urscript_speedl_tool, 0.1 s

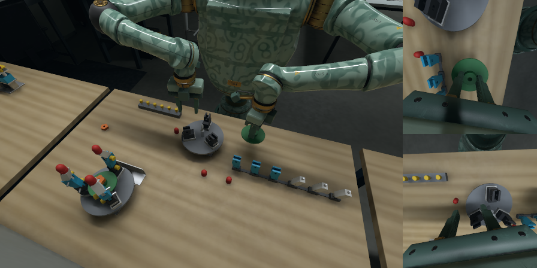R -56 477 493, 0 100 0, 99 0 -15, 49. L 176 510 412, 0 100 0, 56 0 83, 28. Base. Camera 615, -1 79 62, 100 2 0

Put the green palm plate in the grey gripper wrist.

speedl(in_tool([0.033, -0.286, 0.022, 0.05, 0.01, -1.72]), a=5) # right
rq_move(142) # right
speedl(in_tool([0.223, -0.111, -0.114, 0.00, 0.00, 0.00]), a=5) # left
rq_move(255) # left
set_base([0.000, 0.000, 0.00])
